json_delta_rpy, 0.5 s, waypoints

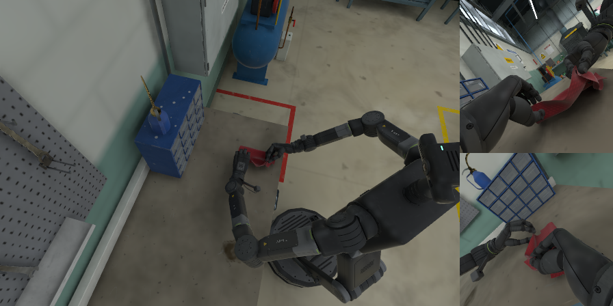R 450 142 57, -31 91 -26, 95 29 -11, 0, tips 15 39 124, 19 51 126, 5 49 125, -13 47 122, -27 49 109. L 526 229 46, 52 -50 -69, -50 48 -72, 18, tips 15 -28 125, 21 -61 126, 4 -62 125, -12 -62 122, -27 -61 109. Camera 84 637 1169, 39 -27 -88, -51 -86 4

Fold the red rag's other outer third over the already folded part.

{"right": {"position": {"x": 0.1, "y": 0.0, "z": 0.0}, "thumb": {"thumb_x": 2.4, "thumb_y": 21.4, "thumb_z": -8.4}, "index": {"index_x": 0.2, "index_y": -13.3, "index_z": -5.3}, "middle": {"middle_x": 0.2, "middle_y": -5.3, "middle_z": -2.7}, "ring": {"ring_x": 0.0, "ring_y": -0.2, "ring_z": -0.1}, "little": {"little_x": -0.4, "little_y": 0.4, "little_z": 0.0}}, "left": {"position": {"x": -2.7, "y": 3.2, "z": -5.2}, "rotation": {"roll": 0.6, "pitch": 0.2, "yaw": 0.0}, "grip": 0.00, "thumb": {"thumb_x": 0.1, "thumb_y": -9.6, "thumb_z": 0.0}, "index": {"index_x": 0.0, "index_y": 11.0, "index_z": -0.3}, "middle": {"middle_x": 0.0, "middle_y": 9.7, "middle_z": 0.1}, "ring": {"ring_x": 0.0, "ring_y": 9.7, "ring_z": 0.1}, "little": {"little_x": -0.1, "little_y": 9.8, "little_z": 0.1}}}
